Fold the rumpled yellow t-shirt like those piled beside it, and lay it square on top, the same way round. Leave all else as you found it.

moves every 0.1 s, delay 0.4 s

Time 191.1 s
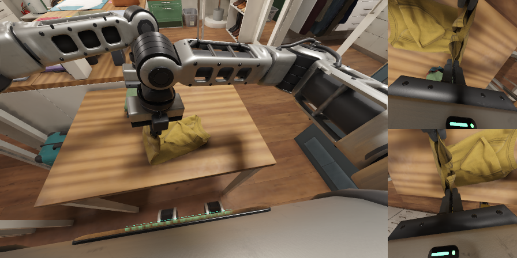C555 R472579303475597506591521537004e554539317 L462579328484597483408479467004e413525295 E492555

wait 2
R500500498 L499500498 B502500499
R500500495 L499500495 B504500498
R500501493 L500500493 B507500497
R500500491 L500500491 B509500496
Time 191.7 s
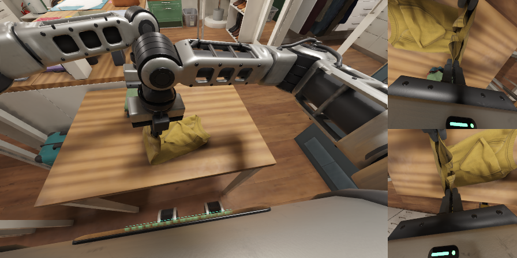C555 R473579303475597507591521537004e555538317 L462579328484597483408479467004e413525295 E492555

R500500489500499500500 L499500489499499500500 B511500495
R499500487 L499500487 B512500494
R499500485499499500500 L499500485500499500500e491496495 B514500493
R499500484 L498500484500499500500 B515500492
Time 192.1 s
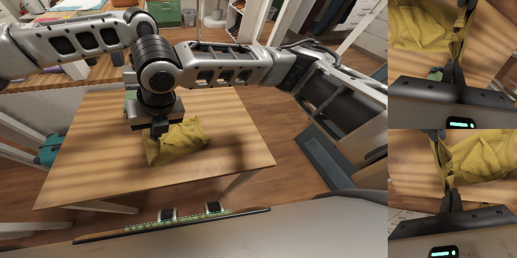C555 R473579300475597507591521537004e554539317 L462579326484597483408479466004e412525294 E492555

R499500484500499500500 L497500484 B515500492
R499500484500498500500 L498500483499499500500 B515500493
R499500484500498500500 L497500483500498500500 B515500493
R499501485 L497500484500498500500 B514500493
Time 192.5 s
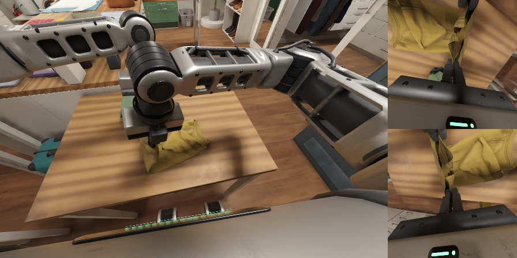C555 R472579294475597506590521538004e552539317 L461579320485597483409480465004e409525292 E492555

R498500486500499500500 L498500485 B513500494
R498500487500498500500 L498500487500499501500 B511500495
R499500489 L497500489500498501500 B509500495
R499500492500499500500 L498500491 B507500496
